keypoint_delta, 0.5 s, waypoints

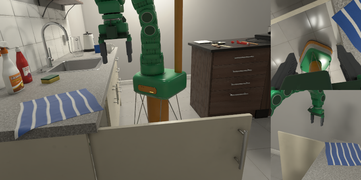R -75 120 658, 1 100 0, -99 1 11, 81. Camera 1214, -3 35 94, 100 8 0

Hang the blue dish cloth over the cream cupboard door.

R364541560486500545511499457
